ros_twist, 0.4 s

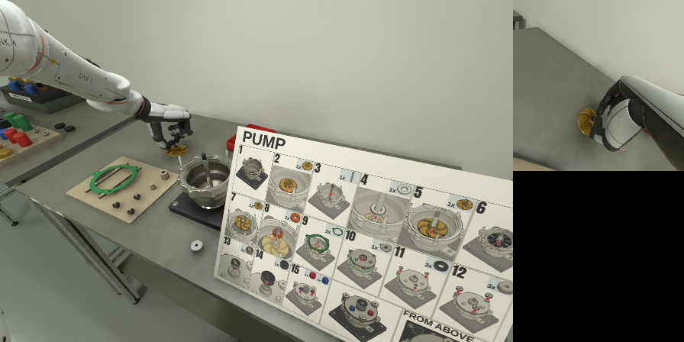R 763 203 888, 8 -3 -100, 93 -34 9, 0, tips 25 53 153, 27 76 155, 9 62 95, -14 59 84, -31 58 76. Camera 136 -216 1321, 76 17 -63, 18 -98 -5

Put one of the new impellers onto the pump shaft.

twist: {linear: {x: 0.000, y: 0.000, z: 0.000}, angular: {x: 0.00, y: 0.00, z: 0.00}}
gripper: {position: 0.004}
thumb: {thumb_x: -0.001, thumb_y: -0.020, thumb_z: -0.001}
index: {index_x: -0.002, index_y: 0.030, index_z: -0.002}
middle: {middle_x: 0.000, middle_y: 0.000, middle_z: 0.000}
ring: {ring_x: 0.000, ring_y: 0.000, ring_z: 0.000}
little: {little_x: 0.000, little_y: 0.000, little_z: 0.000}
